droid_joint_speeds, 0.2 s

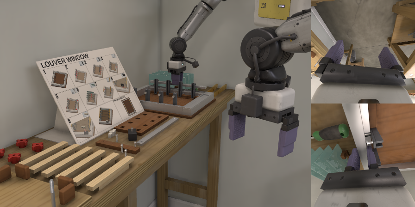R joints -8 92 -46 92 90 -36 35, 255 -637 76, 0 0 -100, 55 83 0, 22. L joints 36 92 -70 136 65 -66 86, 267 403 198, 0 0 -100, -58 82 0, 94. Torso joints 587. Base. Camera 527 1003 453, -10 -95 -28, -99 10 0

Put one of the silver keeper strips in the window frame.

[0.02, -0.08, 0.02, -0.04, -0.08, -0.04, 0.03, 0.86, 0.00, 0.00, 0.00, 0.00, 0.00, 0.00, 0.00, 0.00, 0.000, 0.000, 0.000, 0.00]
